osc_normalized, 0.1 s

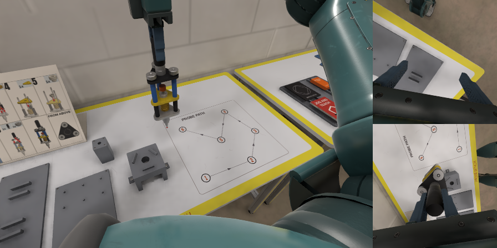R 503 -154 1179, 0 0 -100, -100 7 0, 28. L 278 360 967, 0 0 -100, -29 96 0, 110. Base. Head -26 46. Camera 103 -35 1355, 63 -30 -72, -43 -90 0

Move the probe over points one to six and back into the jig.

[-0.033, 0.048, 0.012, 0.000, 0.000, 0.000, 1.00, 0.000, 0.000, 0.000, 0.000, 0.000, 0.000, -1.00, 0.000, 0.000, 0.000, 0.000, 0.000]
